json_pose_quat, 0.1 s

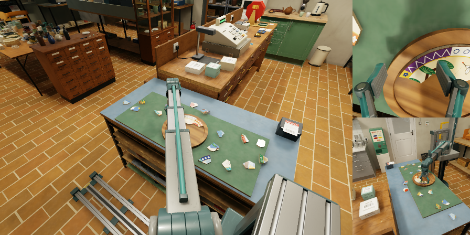R 507 -560 875, 0 0 -100, -83 -55 1, 76. Base. Camera 4 103 1601, 43 -60 -68, -81 -59 0
{"arm": {"position": [0.507, -0.560, 0.875], "rotation": [0.003, 0.881, -0.474, -0.001], "gripper": 0.076}, "base": [0.000, 0.000, 0.000]}

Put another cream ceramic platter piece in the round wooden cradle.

{"arm": {"position": [0.561, -0.608, 0.876], "rotation": [0.003, 0.893, -0.451, -0.001]}}
